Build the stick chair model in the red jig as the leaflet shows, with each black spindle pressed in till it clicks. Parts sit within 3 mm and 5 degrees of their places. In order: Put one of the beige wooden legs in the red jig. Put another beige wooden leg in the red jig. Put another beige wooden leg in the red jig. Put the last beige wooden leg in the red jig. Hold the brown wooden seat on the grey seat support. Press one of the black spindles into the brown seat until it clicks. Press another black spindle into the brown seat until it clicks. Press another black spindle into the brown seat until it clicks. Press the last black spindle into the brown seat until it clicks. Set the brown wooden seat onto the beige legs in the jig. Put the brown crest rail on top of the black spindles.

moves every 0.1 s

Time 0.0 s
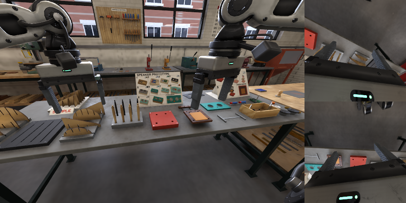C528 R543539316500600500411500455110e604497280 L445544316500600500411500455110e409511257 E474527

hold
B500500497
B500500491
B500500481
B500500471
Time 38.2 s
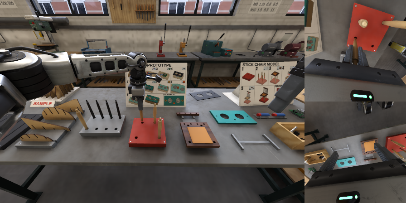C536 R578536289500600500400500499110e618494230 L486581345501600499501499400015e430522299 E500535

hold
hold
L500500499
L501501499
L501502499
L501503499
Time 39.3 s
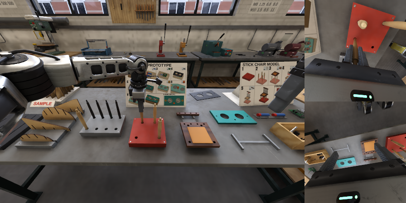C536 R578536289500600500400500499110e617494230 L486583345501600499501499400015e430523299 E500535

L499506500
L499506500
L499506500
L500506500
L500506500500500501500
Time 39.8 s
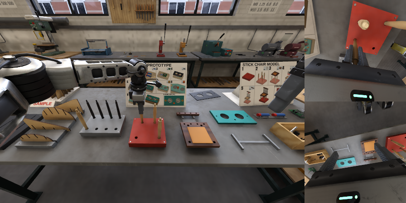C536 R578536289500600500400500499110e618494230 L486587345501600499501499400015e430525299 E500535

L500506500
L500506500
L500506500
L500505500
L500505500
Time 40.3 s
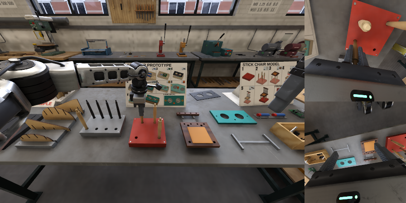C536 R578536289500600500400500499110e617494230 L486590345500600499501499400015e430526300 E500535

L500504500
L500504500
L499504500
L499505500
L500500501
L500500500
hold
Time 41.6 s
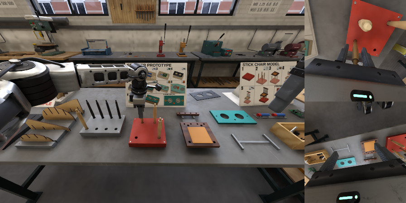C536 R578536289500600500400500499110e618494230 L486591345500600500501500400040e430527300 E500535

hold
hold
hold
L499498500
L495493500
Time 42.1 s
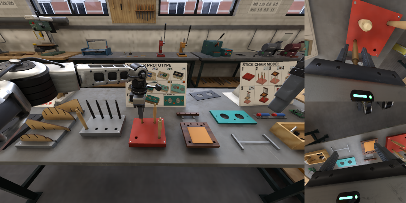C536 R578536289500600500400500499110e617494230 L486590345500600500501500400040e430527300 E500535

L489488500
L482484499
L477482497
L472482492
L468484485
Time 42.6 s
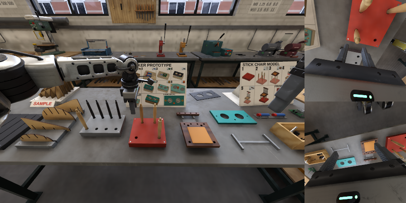C536 R578536289500600500400500499110e617494230 L475582343500600500501500400040e420522296 E500535

L463488481
L460492480
L456497484
L453502489
L450503495
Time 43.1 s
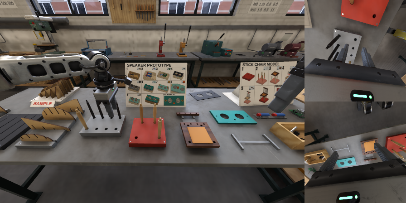C536 R578536289500600500400500499110e618494230 L453579334500600500501500400040e400522285 E500535

L449502499e472502476
L450502500
L452503500
L456505500
L461508501
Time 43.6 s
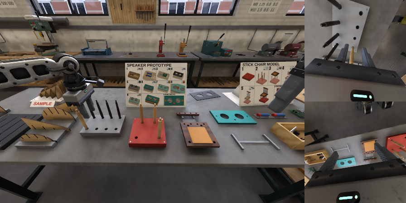C536 R578536289500600500400500499110e618494230 L427580333501600500501500400040e387524273 E500535

L470513502
L478519502
L486520502
L492518501
L497511500
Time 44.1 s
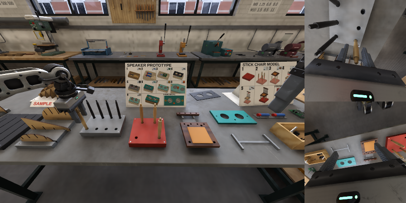C536 R578536289500600500400500499110e618494230 L416589334500600499501499400040e384529269 E500535

hold
hold
hold
L500499500501500500460
hold
hold
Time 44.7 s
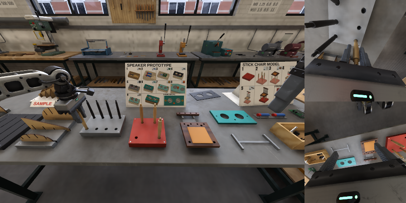C536 R578536289500600500400500499110e618494230 L415590334500600500501500400016e384529269 E500535

hold
L500500501
hold
hold
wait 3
L500495500
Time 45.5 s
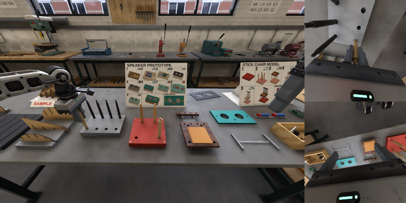C536 R578536289500600500400500499110e618494230 L415590334500600500501500400015e384529269 E500535

L500489500
L501483500
L501479500
L502477500e501490499
L504476499e502488500
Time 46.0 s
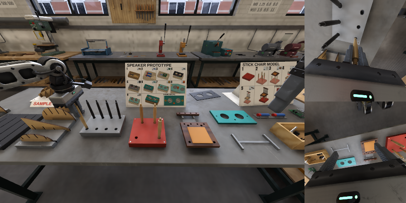C536 R578536289500600500400500499110e618494230 L416581334500600501501501400015e384526269 E500535

L513479499
L522484500
L529491501
L533496500
L536499500
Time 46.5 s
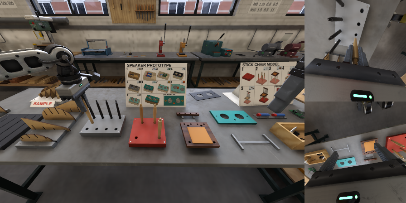C536 R578536289500600500400500499110e618494230 L428574334500600500501500400015e388522273 E500535

L537499501
L539499501
L541499500e520494517
L541500500e522492517
L540500500
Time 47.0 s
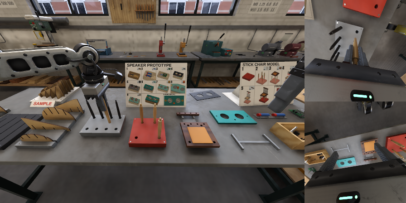C536 R578536289500600500400500499110e618494230 L447573334500600500501500400015e399519283 E500535

L540501500
L540501499
L537499495
L532498489
L527499482
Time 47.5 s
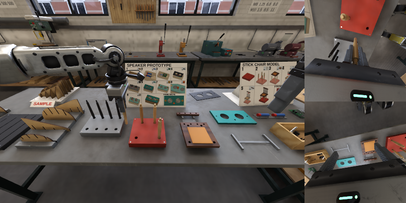C536 R578536289500600500400500499110e618494230 L470573332500600500501500400015e411517290 E500535

L524500479
L521502479
L517504481
L512510485
L507515490e503502502
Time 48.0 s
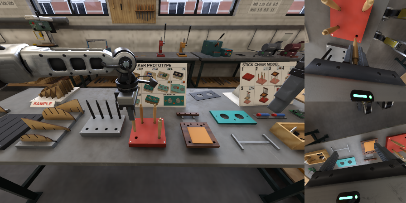C536 R578536289500600500400500499110e618494230 L480575322500600501501501400015e414517292 E500535

L503516495
L501513498
L500508499
hold
L500500500
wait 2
L500501501
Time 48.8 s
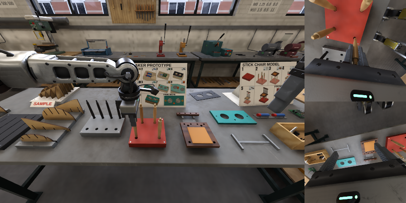C536 R578536289500600500400500499110e618494230 L481581320500600500501500400015e415518293 E500535

L499501501
L498502501
L498503501
L499504501
L500504501
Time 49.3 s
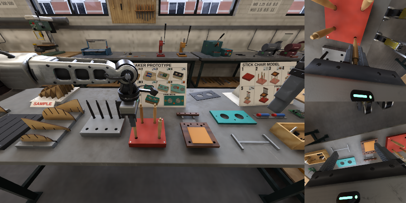C536 R578536289500600500400500499110e618494230 L481582321500600500501500400015e414519293 E500535

L501505501
L501505500
L500505500
L500505500
L499506500
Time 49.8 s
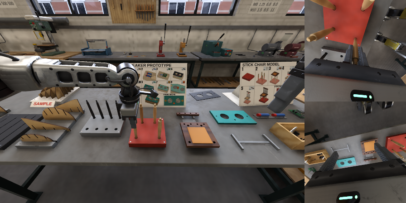C536 R578536289500600500400500499110e618494230 L481585321500600500501500400015e415520293 E500535

L499507501
L499506501
L500505500
L500506500
L500506501
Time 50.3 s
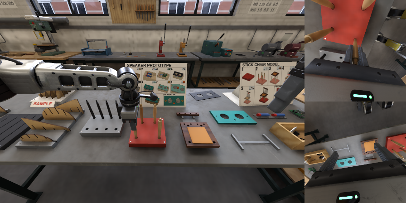C536 R578536289500600500400500499110e618494230 L481588321500600500501500400015e414522294 E500535

L500506501
L500506501
L500505500
L500504500
L500505500
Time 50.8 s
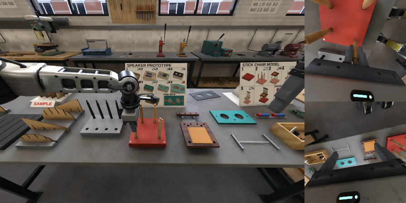C536 R578536289500600500400500499110e618494230 L481590321500600500501500400015e415523294 E500535

L500506501
L500500501
hold
hold
hold
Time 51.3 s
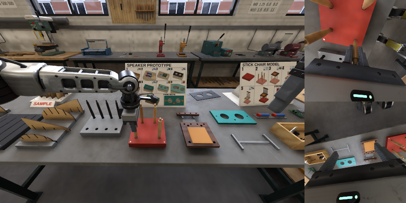C536 R578536289500600500400500499110e618494230 L481590321500600500501500400015e415523294 E500535

hold
hold
L500500500500500500525
hold
hold
hold
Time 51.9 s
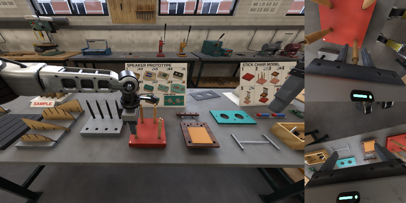C536 R578536289500600500400500499110e618494230 L481590321500600500501500400040e415523294 E500535

hold
hold
L498497500
L497493500
L496489500
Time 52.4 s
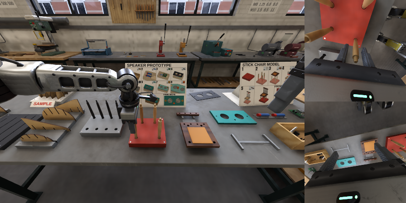C536 R578536289500600500400500499110e618494230 L480588321500600500501500400040e414523294 E500535

L495487500
L493485500
L492484500500499498500
L492482501500500493500
L492480502500500487500
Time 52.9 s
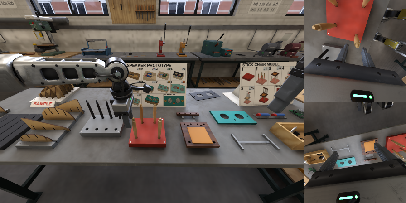C536 R578536289500600500400500499110e618494230 L476581321505600500501500400040e409520290 E500535

L490480502500500484500
L488481502500500483500
L486482503500500482500
L485483504500500482500
L483483505500500483500
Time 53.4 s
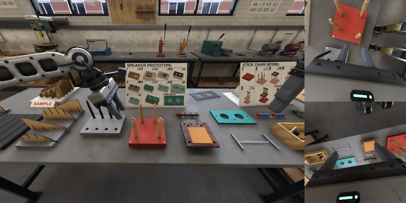C536 R578536289500600500400500499110e618494230 L469569323539592501501500400040e392525279 E500535

L483484506500500483500
L484485506500500483500
L485487506500500484500
L486488505500500485500
L488489504500500486500
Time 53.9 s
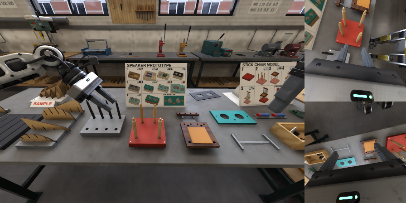C536 R578536289500600500400500499110e618494230 L460562326565576501501501400040e383531268 E500535

L488490504500500488500
L488490504500500490500
L490491503500500492500
L493494502500500493500
L496497501
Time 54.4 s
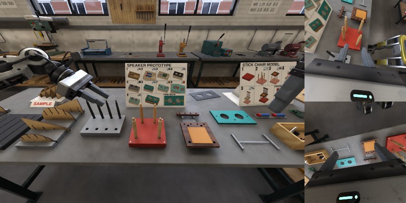C536 R578536289500600500400500499110e618494230 L455557327577564502501501400040e380534264 E500535

hold
hold
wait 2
R501502501500499499500
R504505504501498498500
R507508506502497498500e501501500
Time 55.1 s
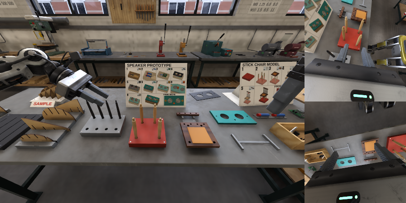C536 R579538290502600501400502497110e618494230 L455557327576564502501501400040e380534263 E500535

R509511508503495497500e501501499
R511514510503493495500e501501500
R514517512504491494500e501502501
R517519514504489492500e501502501
R519521514504487491500e501502501
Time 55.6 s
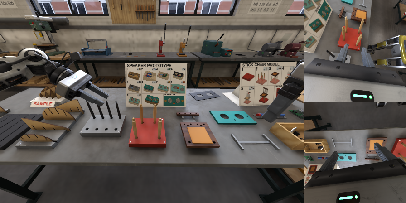C536 R587547296512599508403514481110e618495230 L455557327576564502501501400040e380534263 E500535

R520524515504484490500e502503501
R521525515504481488500e502503501
R522526514503478487500e502504501
R521527514503475486500e503504500 Le500496500
R519529513502472485500e503504501
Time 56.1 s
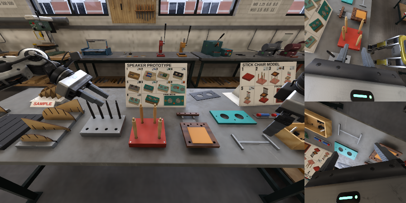C536 R598561304528593523424536446110e619497231 L455557327576564502501501400040e380534263 E500535

R517529512500469484500e503504501
R513530510499466484500e502505500
R507530508498463484500e503505500
R501530505497460484500e503505500
R496531501496458484500e503505500
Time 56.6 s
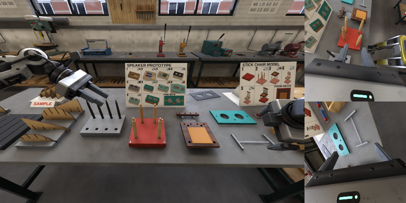C536 R602578309532585542489548413110e621500232 L455557327576564502502501400040e380534263 E500535

R492530498497459484500
R492526497499464485500
R496520497501473487500
R504514498504485489500
R512508501508495492500e503507500
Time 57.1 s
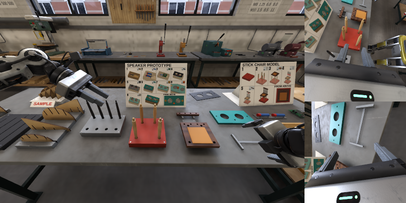C536 R601589307528576559543545422110e623504231 L455557327576564502501501400040e380534263 E500535

R518503505512503494500e503505501
R520499507515506496500e503507501
R518496507517506498500e503508499
R515494506518505499500e503507499
R510493506518503500500e503508500
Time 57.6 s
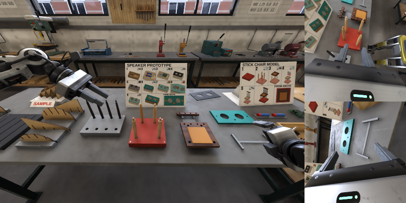C536 R610588311537555575539564434110e625507231 L455557327576564502502501400040e380534263 E500535

R505492505518501502500e503508500
R502492504518500504500e503507500
R499492502517499505500e503508500
R495493500516497506500e502508500
R492493498516496507500e503507498
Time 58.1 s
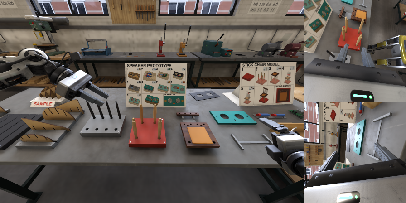C536 R610584312531531590533585459110e626511231 L455557327576564502501501400040e380534263 E500535

R491494496515495508500e502507499
R490494495513495508500
R488494494512494509500
R487494494511493510500
R487495493510493509500
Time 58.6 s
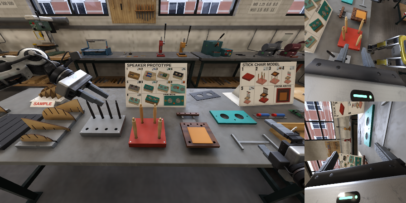C536 R604581309517514598520597483110e627514230 L455557327576564502501501400040e380534263 E500535

R487496492509493509500
R487497492507494509500
R488497492506494508500
R489497493505494507500
R491497494504495506500
